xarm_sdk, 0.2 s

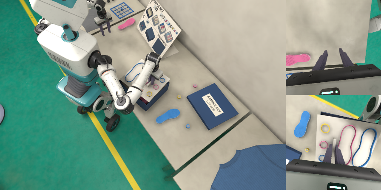R 181 -498 163, 0 0 -100, 17 99 0, 12. L 442 83 82, 0 0 -100, -94 35 0, 51. Base. Camera -374 -750 1214, 38 21 -90, 52 -86 1
right.set_servo_cartesian([181.1, -498.2, 163.1, -179.9, 0.0, 170.3])
right.set_gripper_position(76)
left.set_servo_cartesian([442.2, 83.0, 82.1, 180.0, -0.3, -110.3])
left.set_gripper_position(335)
base.move(0.0, 0.0, 0.0)

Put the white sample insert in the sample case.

right.set_servo_cartesian([173.4, -495.2, 158.1, -180.4, 0.0, 168.8])
right.set_gripper_position(3)
left.set_servo_cartesian([442.2, 83.0, 82.2, 180.0, -0.3, -110.3])
